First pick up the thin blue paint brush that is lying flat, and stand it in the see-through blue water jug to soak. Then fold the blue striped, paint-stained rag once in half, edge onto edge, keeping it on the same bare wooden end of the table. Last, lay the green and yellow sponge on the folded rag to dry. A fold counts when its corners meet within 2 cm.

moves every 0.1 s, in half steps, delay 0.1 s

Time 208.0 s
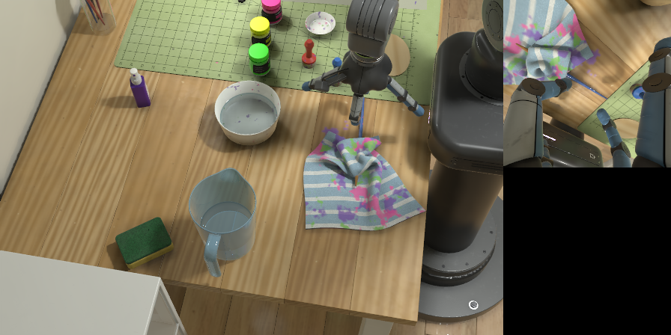C560 R536785455500600500531500595057t500461647i612500631m500534647r385500629e579695532

Rt500499500m500499500r500501500
R500502500t500502500m500498499r500501500
R502516502498502502500t500509498i500500499m500491497r502500502e501512508
R504536506494504502500t500515496i497500503m500482493r505499504
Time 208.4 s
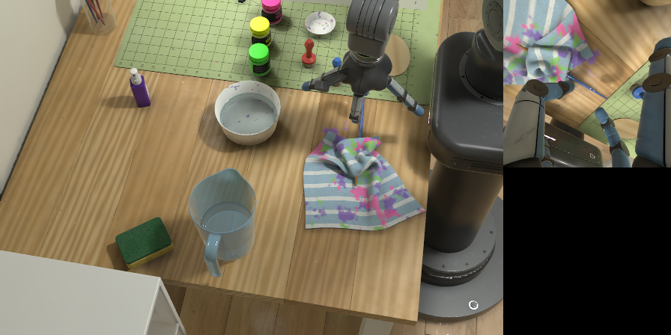C560 R536785455500600500531500595050t500465646i612500631m500530646r386501629e579696532

R505554508490506503500t500500501i504500497m500504501r499499499
R505560510488506503500i504500496r498500498
R501554508
R500544506494502502500i503500497
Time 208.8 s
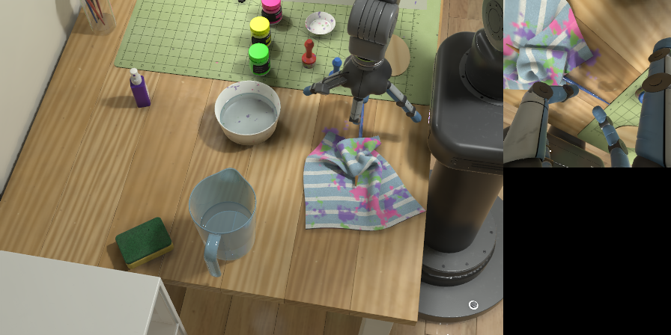C560 R537793457498600495534505594045t500468646i612500632m500529646r386500630e580700535

R500536502
R500530500i504500496
R500522500i504500496
R500514500t500499500m500502501
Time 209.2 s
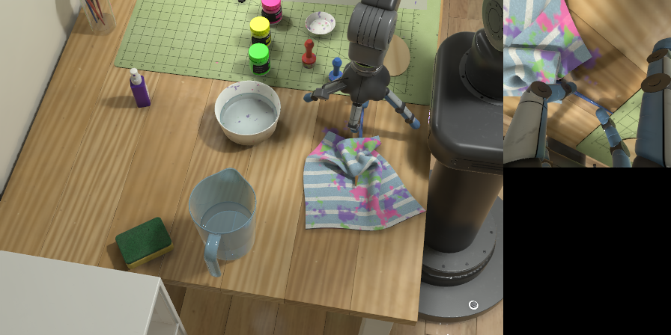C560 R537799457498600493534507594049t500467647i611500632m500532646r386500629e578701535

R500506498t500497500m500504501
R500502494500498500500t500499500m500503501
R501502492502496500500t500495500m500508501
R501502490502494500500t500500499m500505501
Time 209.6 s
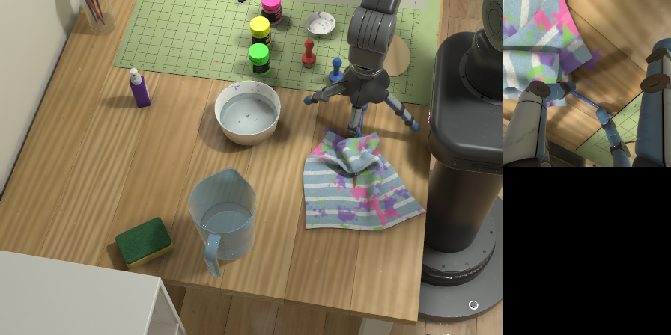C560 R537800457498600493534507594052t500465647i611500632m500533646r386500629e577701535

R501502490t500495500m500511501
R501502490500496500500t500499500m500507501
R499502492500496500500t500494500m500512500
R499502492500496500500t500498500m499508501
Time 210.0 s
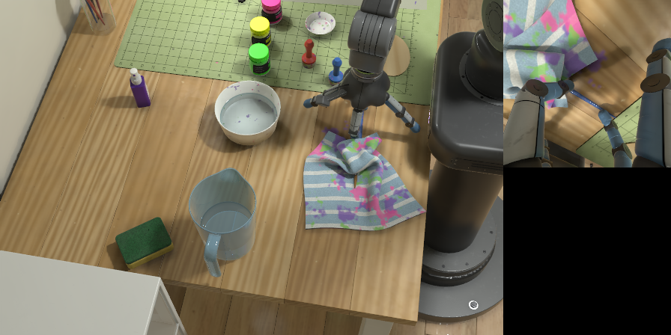C560 R537800455498600494531506595062t500461647i611500632m500539646r386500629e575701533

R499502492500496500500t500494500m499513500
R499502490502496500500t500497500m500510501
R501502490t500492500m500514500
R499502490500496500500t500497500m500510500
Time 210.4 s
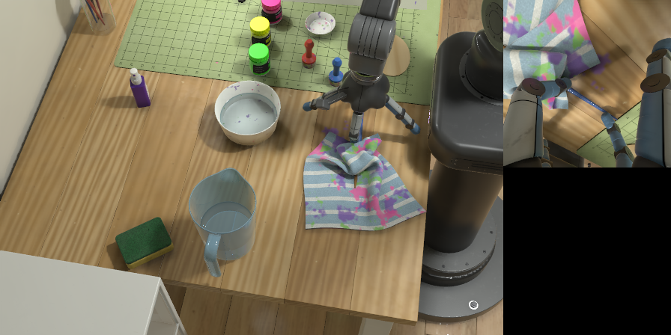C560 R537800454498600495529505596077t500456647i611500632m500549646r386500629e573700532

R499502492500496500500t500493500m500513500
R499502492t500496500m500509500
R499502492t500491500m500512500
R499502492500498500500t500495500m500507500
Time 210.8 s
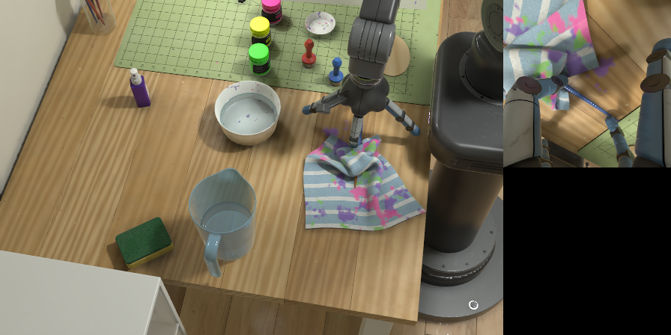C560 R536800452499600496527505596094t500449647i611500632m500559646r386500629e571700531

R499502492t500492500m499510500
R499502492500498500500
R498502494500498500500m500504500
R500502496m500500501
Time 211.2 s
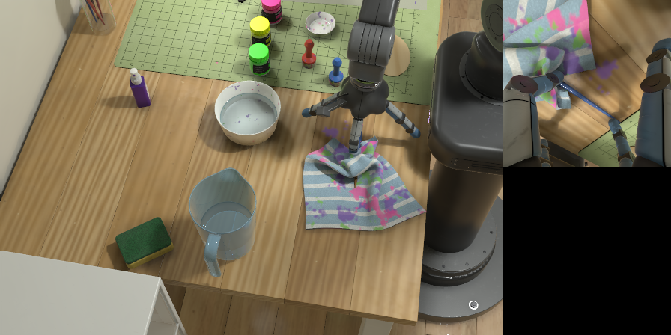C560 R536800451499600496526504596111t500441647i611500632m500568646r386500629e569700530

Rm500497500
Rm500495501
Rm500493501
Rm500492501
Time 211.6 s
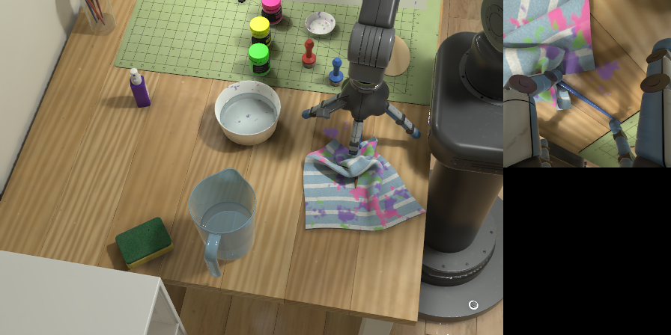C560 R536800450499600497526504597111t500440647i611500632m500567646r386500629e569700530

Rm500491501
Rm500491501
Rm500491500
Rm500491500
hold
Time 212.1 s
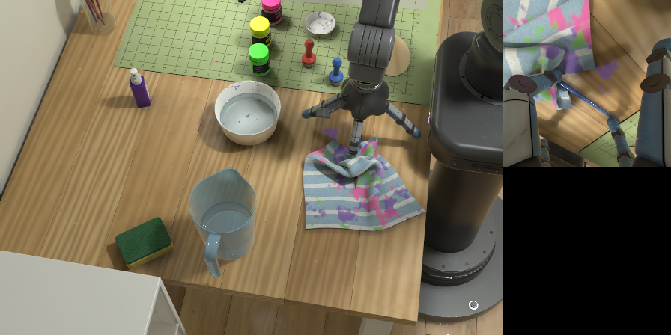C560 R536800450499600497526503597105t500440647i611500632m500561646r386500629e569700530

Rm500494501
hold
hold
hold
R498502496t500497500m500500501
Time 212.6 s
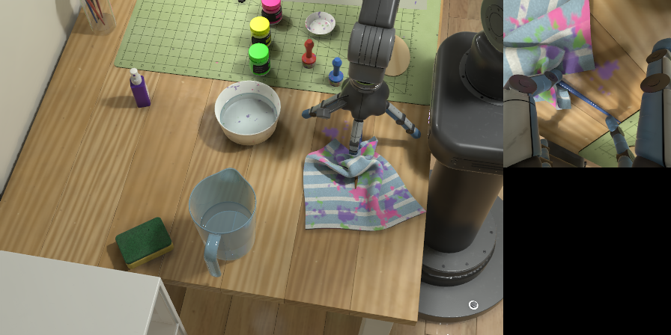C560 R536800450499600497526503597102t500440647i611500632m500558647r386500629e569700530

R499502492498498500500t500498500e492510501
R499502490t500494500m500506501
R499502490t500499500m500502500
R499502490498498500500t500494500m500508500
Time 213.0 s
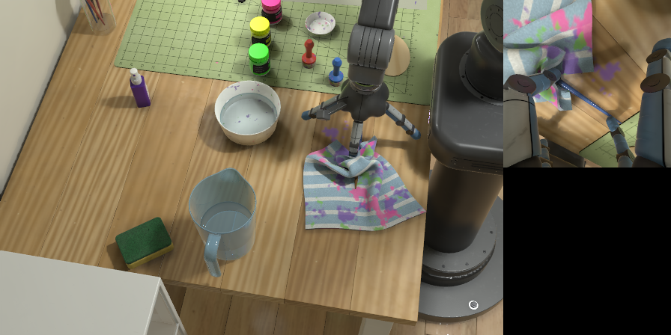C560 R536800449499600497525503597110t500436647i611500632m500562647r386500629e567701529

R499504490t500499500m500504500
R499502490500498500500t500494500m500509500
R499502490t500499500m501505500
R499502492t500494500m501509500
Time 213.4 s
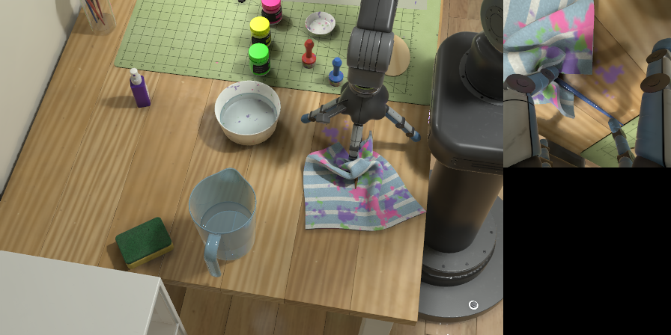C560 R536800448499600497524503597121t500432647i611500632m500569647r386500629e565701528

R499502492t500498500m500505500
R499502490498498500500t500493500m500510499
R499502490t500497500m500505499
R499500490t500491499m500510498
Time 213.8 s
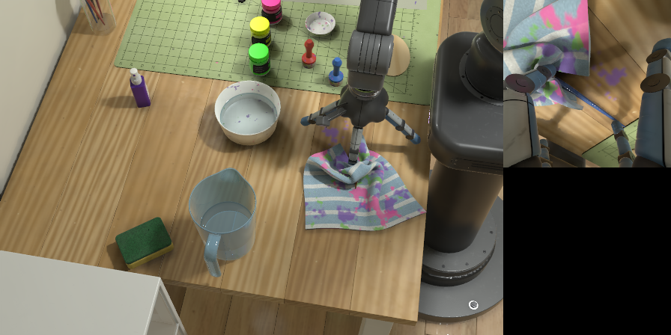C560 R536800446499600497523503597135t500427647i611500632m500578646r386500629e564701527

R499500490500498500500t500496499m500505499
R499500490t500491500m500506500
R499500490t500497500m500498501
R499500492t500494500m500501501
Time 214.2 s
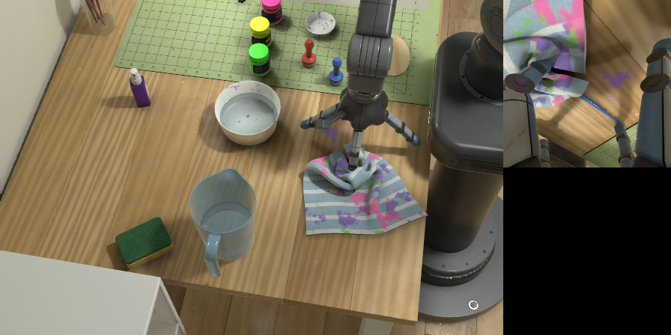C560 R536800445499600497522503597150t500419647i611500632m500585646r386500629e562701526

R498500494t500495500m500502501
hold
hold
hold
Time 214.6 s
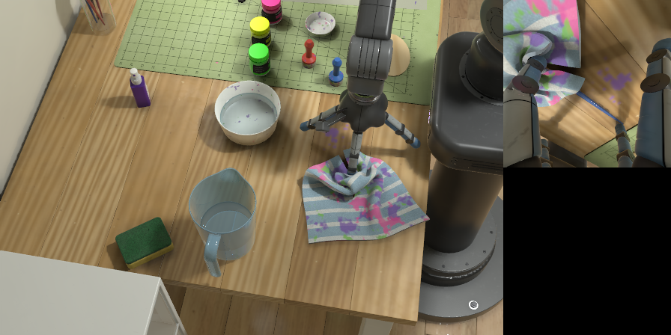C560 R535800444499600497523503597150t500414647i611500632m500587647r386500629e562701526

hold
hold
R500498498502500500500
R500494498508500499500
R498488496512500497500t500503500i503500497m500497500
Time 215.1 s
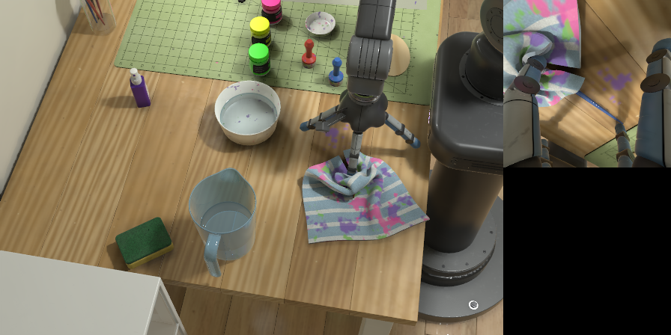C560 R535800444499600497523503597150t500414647i611500632m500587647r386500629e561700525

R498488494512500497500t500503501m500495502
R497492492t500509503i501500499m500485504r504500504
R497496490t500503499i504500496m500497499r499500500
R497498488500502500500t500505499i504500496m500497498
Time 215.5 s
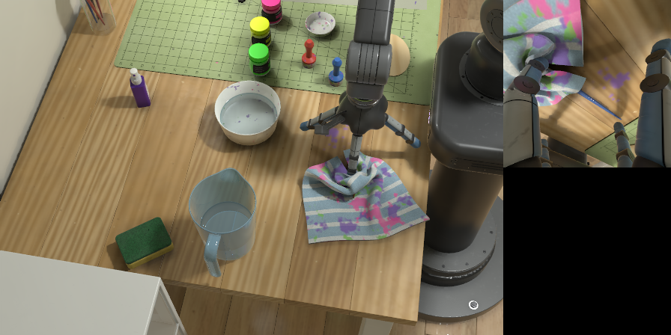C560 R535799443501600503523497597141t500420649i610500633m500578649r387500631e558699521

R497498488500502500500t500506498m500496497
R497500486t500502501i504500497m500496501r500500499
R497500486t500498499i505500496m500501499r499500499
R497500486500502500500t500502499m500497499
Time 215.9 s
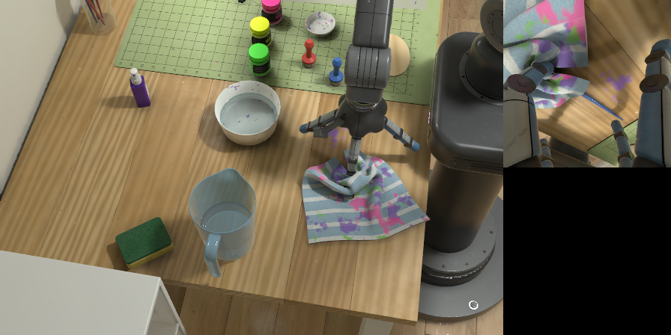C560 R535798441501600503523497597134t500425648i611500632m500574648r387500631e556699519

R495500488t500509499m500491499
R495500488502502500500t500512500m500489500
R497500486502502500500t500510500m500488500
R497500486t500506500m500494500
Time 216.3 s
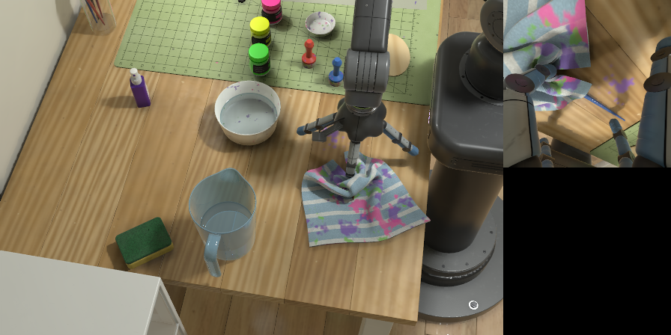C560 R534798439501600504524496597116t500434647i614500630m500565647r387500631e554698517

R497500486500504500500t500504500m500496500e487506491
R497500488t500505500m500493500
R497500488502504498500t500507500m500489500
R497498488t500508500m500495500
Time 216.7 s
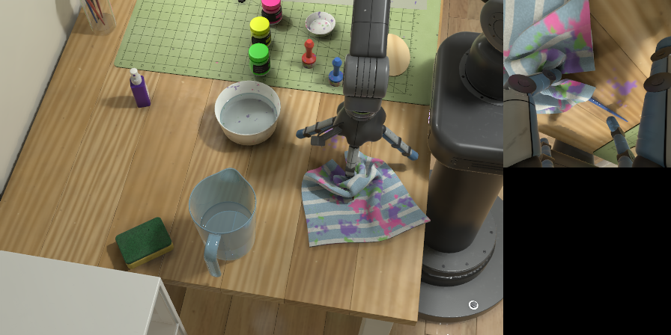C560 R534798437501600504526496596101t500441647i614500630m500558647r387500631e552699515

R497500490t500508500m500495500
R498500496500502500500t500499500i500500499m500493499r499500499
R500504500494502502500t500509499i498500502m500479497r501500501
R500508502490502503500t500502500i501500499m500498500r498500498
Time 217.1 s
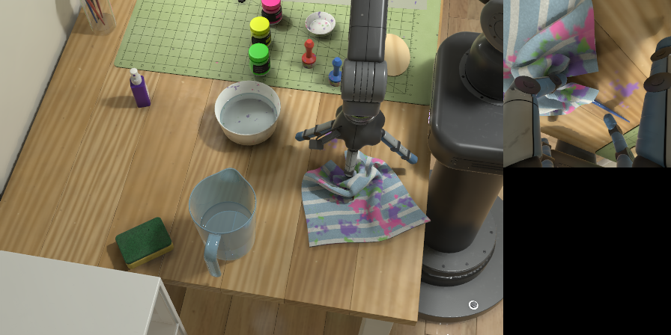C560 R533798435502600505527495596086t500447647i612500631m500549646r387500631e551699514

R502510502486500505500t500502500i504500496m500505501
R500510502484500505500i504500497
Ri504500497
R500504500t500498500m500503500r497500497
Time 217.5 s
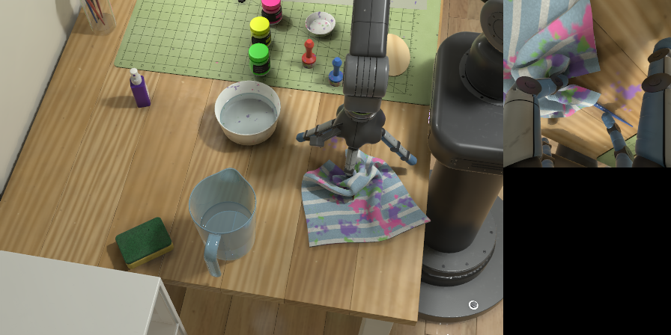C560 R533800435499600498528503596082t500450647i613500630m500549646r387500631e554701519

R500504496t500496500i501500499m500506500
R501504492498498500500t500498500m500505500
R499504490498496500500t500494500m499510501
R499504490t500498500m499507501
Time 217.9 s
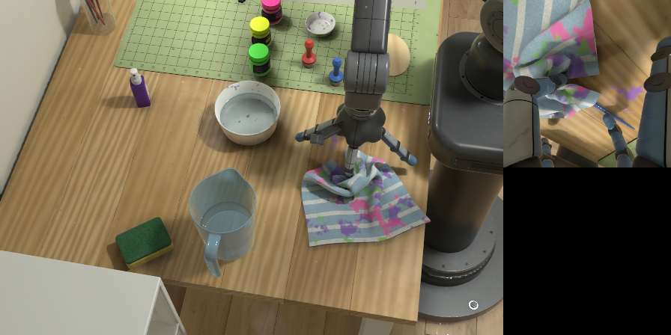C560 R533800435499600496527504596088t500448647i614500630m501551646r387500631e554701519

R499504490500496500500t500493500m499512501
R499504490t500498500m499509501
R499504490t500492500m499514500
R499504490500498500500t500496500m499510500
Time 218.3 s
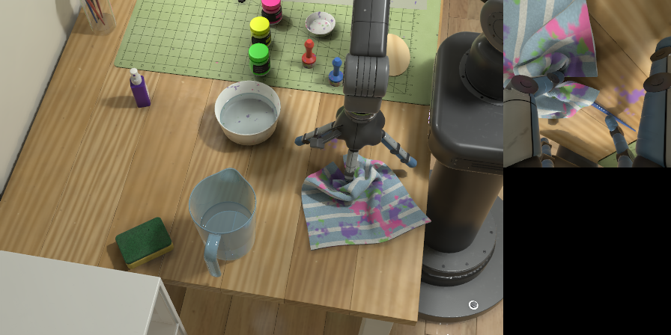C560 R533800433499600497525503597100t500443647i613500630m500559647r387500631e552701517

R499504490t500493500m499514499
R499504490t500497500m499509499
R499502490498498500500t500492500m500513499
R499502488t500496500m500506500
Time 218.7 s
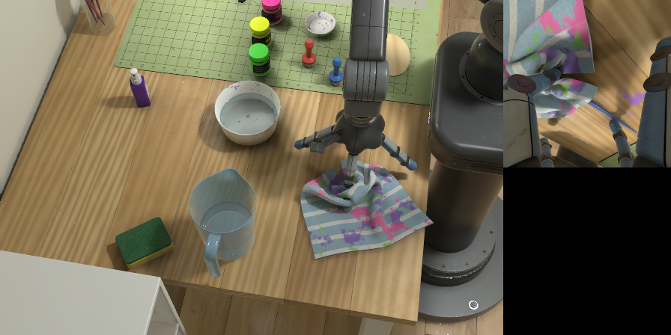C560 R533800432500600497525503597118t500436647i613500630m499571646r387500631e551701515

R497500488t500490500m501505500
R497500488500498500500t500495500m501496501
R497500490t500491500m500500501
R499500490t500497500m500498501
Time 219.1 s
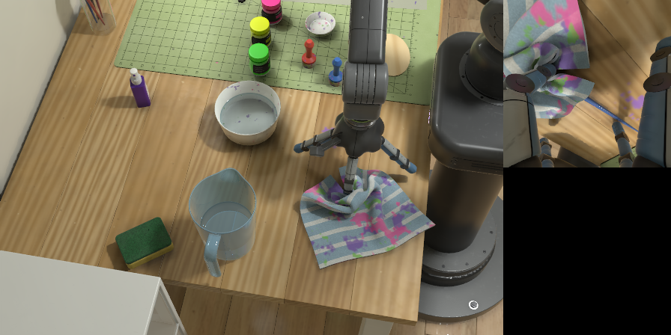C560 R532800430500600497524503597133t500427647i613500630m500576646r387500631e549701514

R499500490500498500500t500493499m500505500
R499500488t500498500m500501500
R499500488502498500500t500493500m500506500
R499500490t500494500m500506500
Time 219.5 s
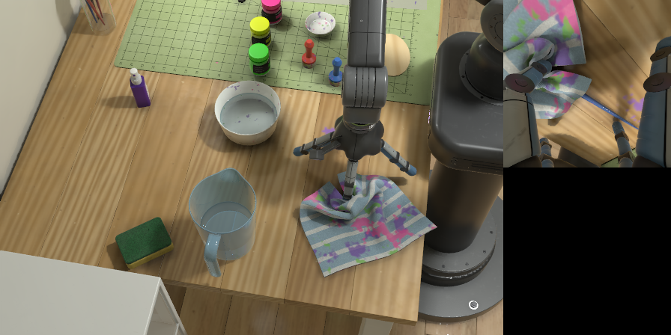C560 R532800428500600497523503597141t500421647i613500630m500579647r387500631e548702513

hold
hold
R500500498t500499500
hold
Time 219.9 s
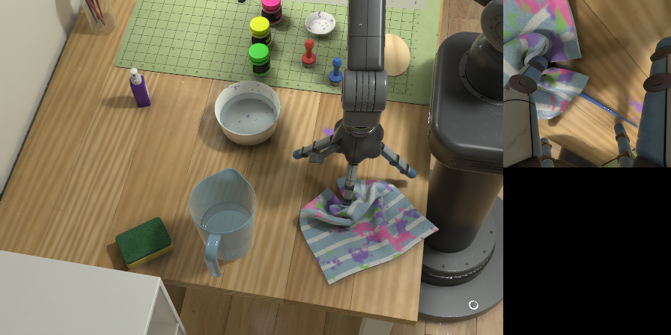C560 R532800427500600498522502597150t500416647i613500630m500585646r387500631e547701511

hold
hold
R503488512e513502517
R504474524
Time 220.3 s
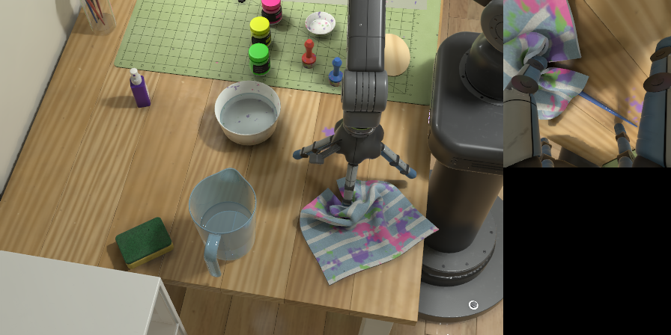C560 R532800427500600498522502597150t500415647i613500630m500585646r387500631e547701511

R506452528
R504436524500504500500
R500428524500520500500
R498428528502538498500
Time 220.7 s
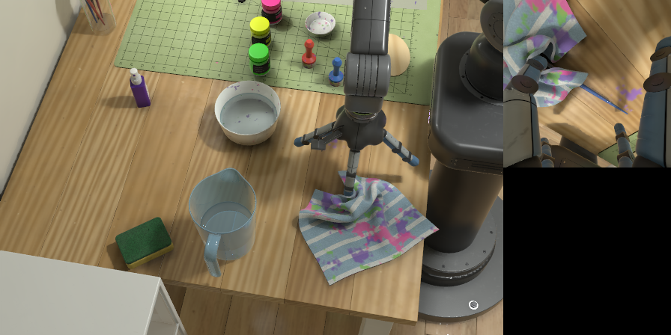C560 R533791431499600497525503597150t500415647i613500630m500585646r387500631e554698517

R498438532502558498500
R496446532504570498500e547464513
R496452534504576498500
R494458532504574498500
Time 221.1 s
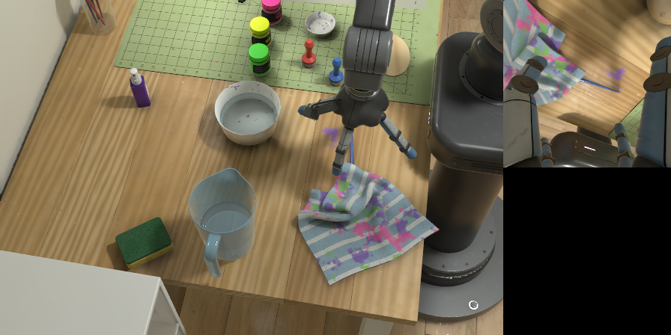C560 R532781436499600499556501583150t500415647i613500630m500585646r387500631e562692519

R496470524502554498500
hold
hold
hold
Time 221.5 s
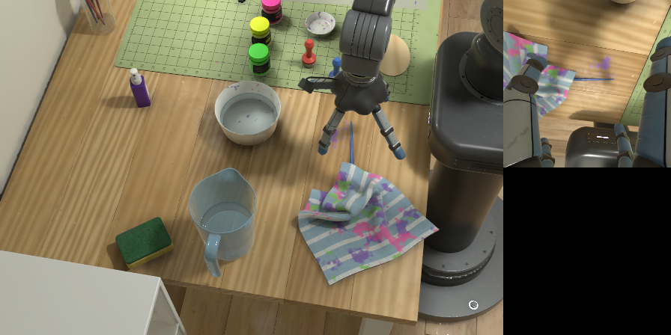C560 R532778439500600500574500567150t500415647i613500630m500585646r387500631e566689520

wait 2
Ri498500502r501500501
Ri489500508m500501500r510500507
Rt500499500i479500513r520500512
Ri476500513r523500513
Rr517500508
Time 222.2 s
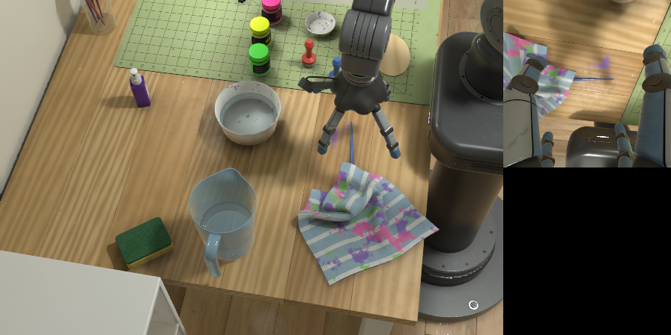C560 R532778439500600500574500567150t500414647i595500642m500586646r405500642e566689520

Ri491500504
Rr504500502
hold
Rt500503500i496500500m500497500r504500500
R502508506t500508500i490500500m500491500r510500500
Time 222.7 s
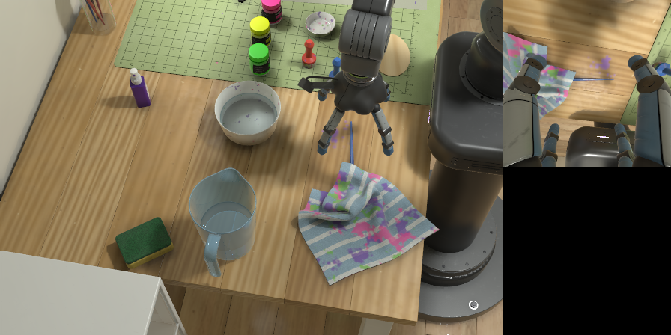C560 R532778439500600500574500567150t500415647i585500646m500585647r415500647e566689520

R503516512t500511500i487500500m500488500r512500500
R505524518t500510500i488500500m500488500r512500500
R505526520t500508500i488500500m500489500r511500500
R504526522t500506500i488500500m500489500r511500500
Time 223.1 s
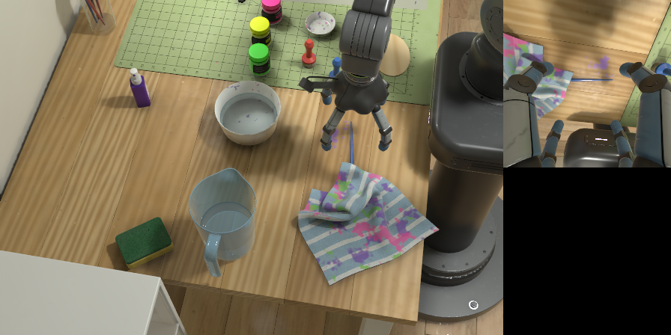C560 R532781441500600500574500567127t500428647i570500646m500570647r430500647e567690521

R503526520t500505500i488500500m500488500r512500500
R501522514t500506500i488500500m500488500r512500500
R501518508t500508500i488500500m500488500r512500500
Rt500509500i488500500m500488500r512500500
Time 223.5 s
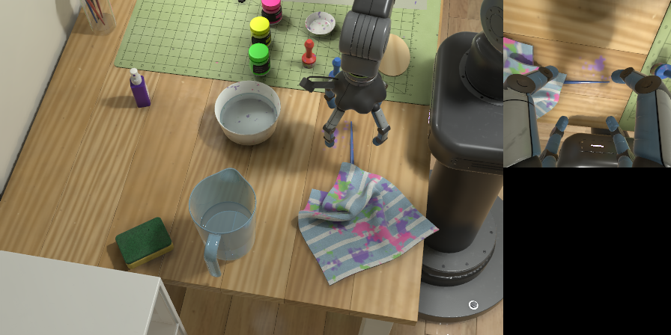C560 R532784444500600500574500567105t500436647i555500646m500556647r444500647e568691523

Rt500509500i488500500m500488500r512500500
Rt500509500i488500500m500488500r512500500
Rt500509500i488500500m500488500r512500500
Rt500510500i488500500m500488500r512500500
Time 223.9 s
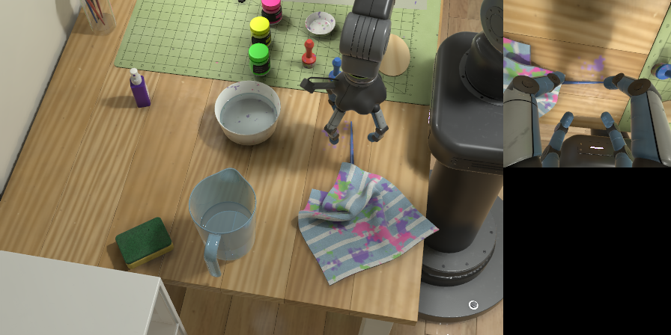C560 R533785444500600500574500567079t500447647i541500647m500542647r458500647e568691523

Rt500512500i488500500m500487500r513500500
Rt500512500i488500500m500487500r513500500
Rt500513500i488500500m500487500r513500500
Rt500513500i495500500m500494500r506500500
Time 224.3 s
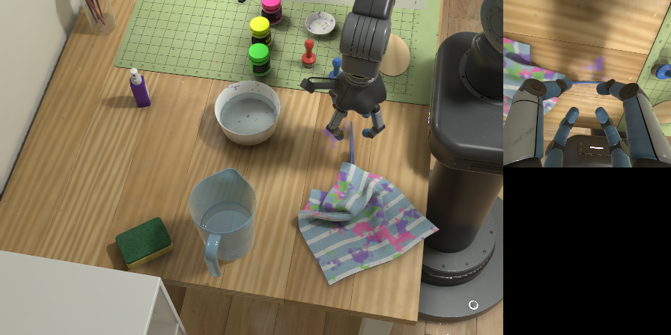C560 R533785444500600500574500567049t500462647i527500647m500527647r473500647e568691523

Rt500513500i495500500m500495500r505500500
Rt500505499i497500499m500497499r503500499
Rt500507497i487500495m500487495r513500495
R498506498t500504500i499500500m500499500r501500500
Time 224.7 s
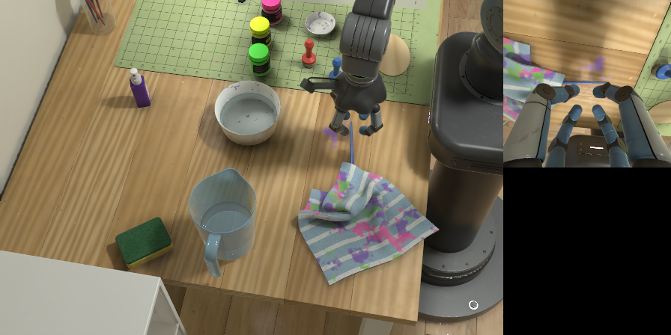C560 R533785444500600500574500567031t500473646i520500645m500520646r480500646e568691523

R498522496t500505499i495500498m500495498r505500498
R498542494t500509497i490500496m500489495r511500495
R500556494t500499500i503500501m500503501r497500501
R500562494t500499502m500507503r493500503e465516485
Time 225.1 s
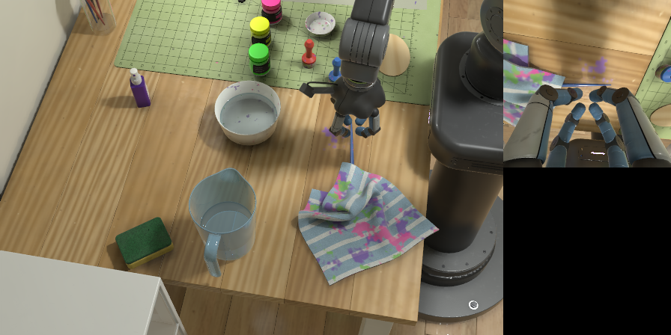C560 R532790443500600500574500567015t500481644i513500643m500513643r488500643e565691521

R500556494i509500504e467518488
R500550496
R500544498
R500538500
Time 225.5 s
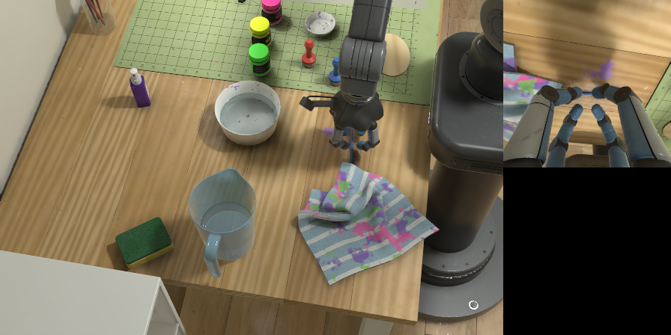C560 R532799443500600500574500567027t500478647i522500647m500522647r479500647e560694519

R500526500
hold
Rt500501500i499500500m500499500r501500500
Rt500505500i495500500m500495500r505500500
hold
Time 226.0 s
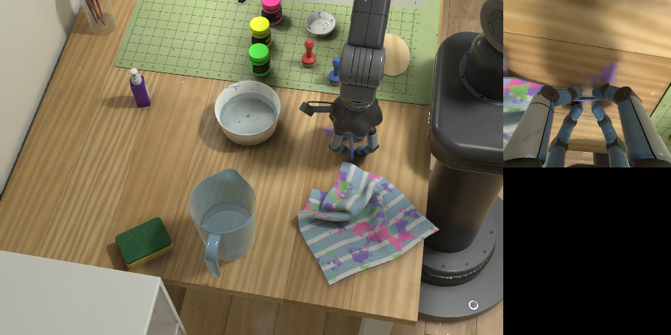C560 R532801443500600500574500567027t500479647i521500647m500522647r479500647e558695519

Rt500505500i495500500m500495500r505500500
Rt500505500i495500500m500495500r505500500
Rt500505500i495500500m500495500r505500500
Rt500505500i495500500m500495500r505500500
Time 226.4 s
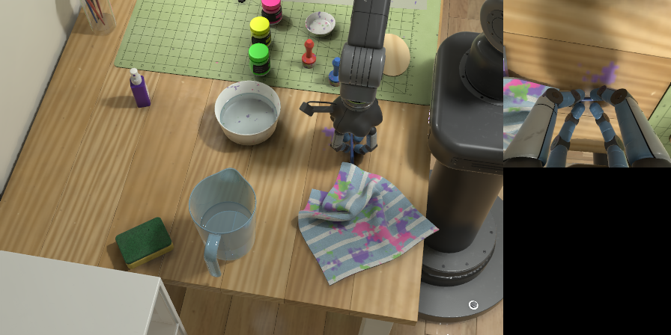C560 R532801443500600500574500567014t500486647i516500647m500516647r485500647e558695519

Rt500505500i495500500m500495500r505500500
Rt500505500i495500500m500495500r505500500
Rt500501500i495500500m500495500r501500500
Ri494500500m500499500
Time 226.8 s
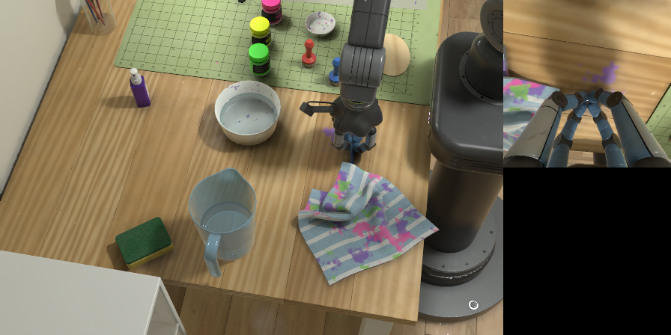C560 R532801443500600500574500567005t500490647i511500647m500511647r489501647e559695519

Rt500502499i497500499m500498499r503499499
Rt500506497i494500496m501493496r508500496
R502504502t500508497i492500495m501490495r511500495
R501498510
